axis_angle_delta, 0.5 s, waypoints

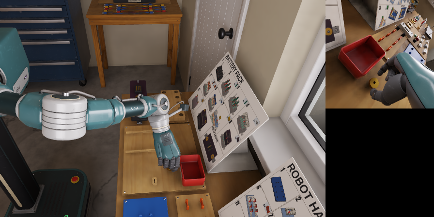R 638 -211 32, 0 0 -100, 34 -94 0, 21, tips 15 22 124, 15 71 125, 6 44 74, -10 40 66, -21 39 59. Camera 563 -749 758, 6 75 -65, 100 -6 2

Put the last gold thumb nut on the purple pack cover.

position: 0.1 0.1 -1.5; gripper: 2.1; thumb: 0.0 0.0 0.0; index: 0.0 0.0 0.0; middle: 0.0 0.1 0.0; ring: -0.1 0.0 0.0; little: 0.1 0.0 0.0
